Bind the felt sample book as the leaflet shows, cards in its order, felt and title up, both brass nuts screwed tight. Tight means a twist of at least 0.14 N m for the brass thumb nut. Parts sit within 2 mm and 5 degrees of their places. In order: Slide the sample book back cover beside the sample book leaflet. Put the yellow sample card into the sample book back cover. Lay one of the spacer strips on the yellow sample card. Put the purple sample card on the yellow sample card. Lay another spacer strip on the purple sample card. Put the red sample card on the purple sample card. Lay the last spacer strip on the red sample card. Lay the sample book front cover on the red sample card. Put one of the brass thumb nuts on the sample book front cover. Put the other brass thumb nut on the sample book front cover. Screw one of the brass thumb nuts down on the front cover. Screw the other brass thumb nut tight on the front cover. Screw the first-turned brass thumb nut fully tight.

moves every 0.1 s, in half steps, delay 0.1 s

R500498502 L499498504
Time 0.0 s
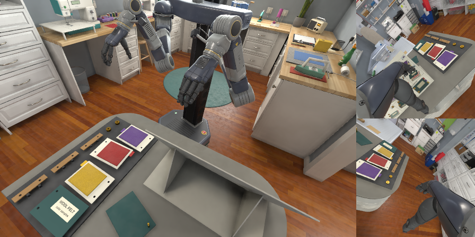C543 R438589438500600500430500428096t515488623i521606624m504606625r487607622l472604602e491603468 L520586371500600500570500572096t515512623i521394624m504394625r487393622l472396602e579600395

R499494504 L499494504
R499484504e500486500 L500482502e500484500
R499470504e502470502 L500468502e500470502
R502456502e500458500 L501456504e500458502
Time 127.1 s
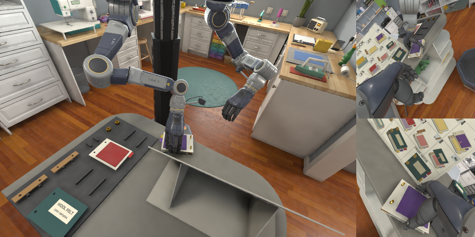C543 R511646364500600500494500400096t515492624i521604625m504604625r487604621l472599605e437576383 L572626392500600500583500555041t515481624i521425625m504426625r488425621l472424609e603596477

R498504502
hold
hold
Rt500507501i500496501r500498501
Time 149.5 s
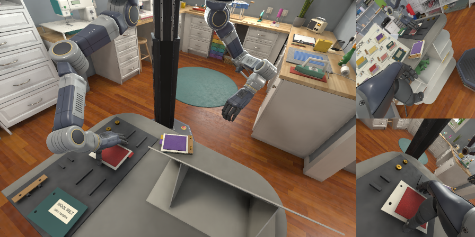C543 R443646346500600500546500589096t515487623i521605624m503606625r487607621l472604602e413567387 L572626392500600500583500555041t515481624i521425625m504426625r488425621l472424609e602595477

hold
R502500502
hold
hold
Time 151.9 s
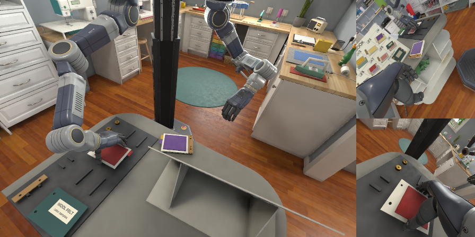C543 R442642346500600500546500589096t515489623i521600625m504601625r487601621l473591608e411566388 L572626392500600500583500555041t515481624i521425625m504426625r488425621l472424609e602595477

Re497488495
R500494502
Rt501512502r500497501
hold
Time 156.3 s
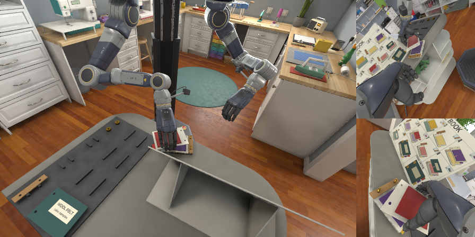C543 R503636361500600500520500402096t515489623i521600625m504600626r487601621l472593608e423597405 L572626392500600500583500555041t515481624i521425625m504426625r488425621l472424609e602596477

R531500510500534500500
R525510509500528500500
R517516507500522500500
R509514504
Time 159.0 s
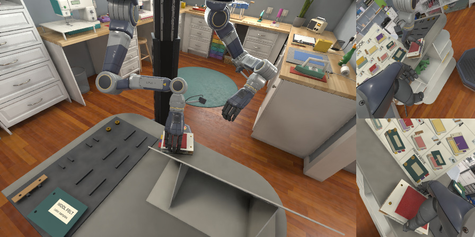C543 R511643362500600502493502400096t515489623i521600625m504600626r487601622l472593608e435600403 L572626392500600500583500555041t515481624i521425625m504426625r488425621l472424609e602596477

R499506504
R499514504
R497514504
R498510502
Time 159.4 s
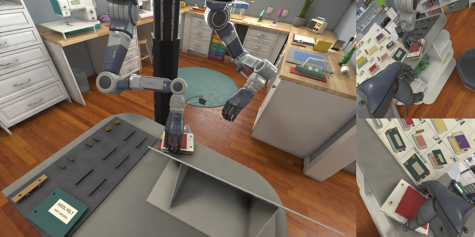C543 R511645363500600502493502400096t515489623i521600625m504600626r487601621l472593608e435601404 L572626392500600500583500555041t515481624i521425625m504426625r488425621l472424609e602596477

hold
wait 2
R500500502
hold
R500500502
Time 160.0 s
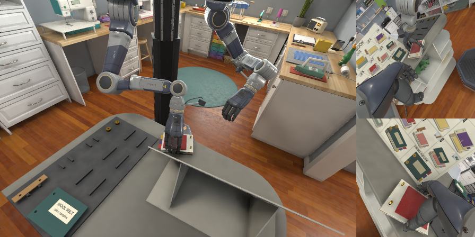C543 R511646363500600502493502400096t515489623i521600625m504600626r487601621l472593608e435601404 L572626392500600500583500555041t515481624i521425625m504426625r488425621l472424609e602596477

R500502502
hold
R498502502
hold
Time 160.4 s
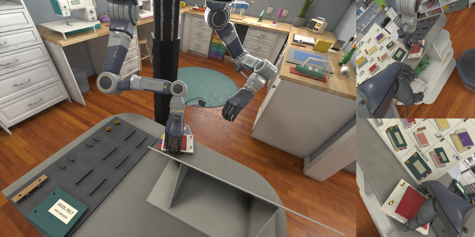C543 R511646363500600502493502400096t515489623i521600625m504601626r487601621l472593608e435601405 L572626392500600500583500555041t515481624i521425625m504426625r488425621l472424609e602596477

hold
R498500502
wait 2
Rt500506502i500497501m500499500r500499500l500501500
Rt500501500i500499500m500500501r500500501l500501500
Rt500499500i500501500m500502500r500502500
Rt500498499i500503500m500503500r500503500l500502499
Rt500497499i500504500m500504500r500504500l500504498
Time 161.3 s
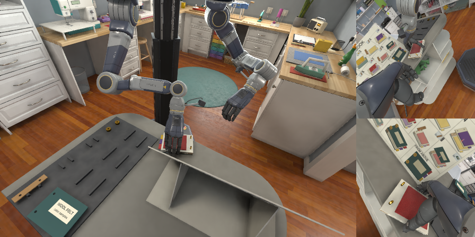C543 R511647363500600502493502400096t515487623i521603625m504602626r487603622l472593608e435601405 L572626392500600500583500555041t515481624i521425625m504426625r488425621l472424609e602596477

Rt500497499i500505499r500505500l500508496
Rt500499500i500502499r500503500
Rt500501501l500507497
Rt500503501m500501499l499507497
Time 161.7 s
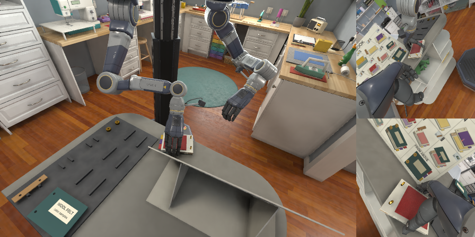C543 R511647363500600502493502400096t515485622i521606624m504605626r487607622l473598606e435601405 L572626392500600500583500555041t515481624i521425625m504426625r488425621l472424609e602596477

hold
hold
R498498500
R500488500
R502472502
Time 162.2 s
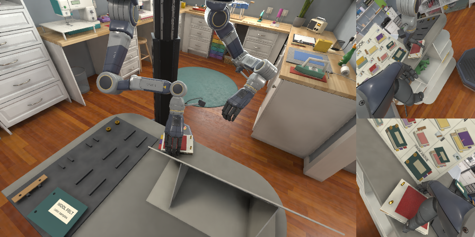C543 R511646363500600502493502400096t515488623i521606624m504606625r487607622l472602603e435601404 L572626392500600500583500555041t515481624i521425625m504426625r488425621l472424609e602596477

R495454503
R484438499e491484482
R459444492498504500500e473486491
R426470484500508500500e448498517
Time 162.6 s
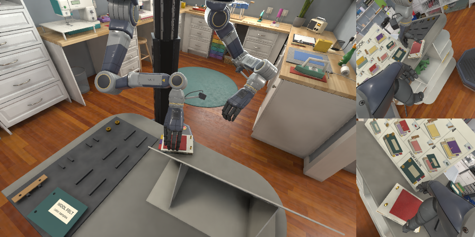C543 R507635362500600501492501400096t515488623i521606624m504606625r487607622l473602603e433599402 L573626392500600500583500555041t515481624i521425625m504426625r488425621l472424609e602596477

R399490477500510500500e430504538
R389496473500510500500e426502545
R390496469500512500500e431498544
R393496465500512500500e439494541
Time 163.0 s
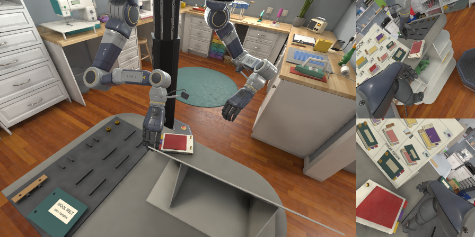C543 R484633356501600501484501401096t515488623i521606624m504606625r487607622l472602603e417599411 L572626392500600500583500555041t515481624i521425625m504426625r488425621l472424609e602596477

R396496460500510500500e446490537
R398496458500510500500e454486530
R401498455500512502500e459486525
R401500453500512502500e466484520
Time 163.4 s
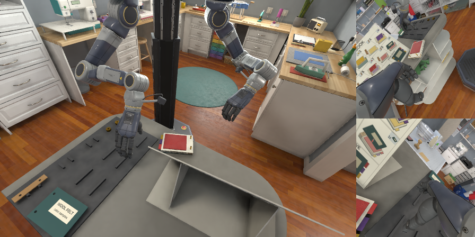C543 R465633348501600501477501403096t515488623i521606624m504606625r487607622l472602603e409597417 L572626392500600500583500555041t515481624i521425625m504426625r488425621l472424609e602596477

R401502453498512500500e468484516
R401502453498512500500e471484513
R401500453500512500500e476482508
R401498453500510500500e479480502
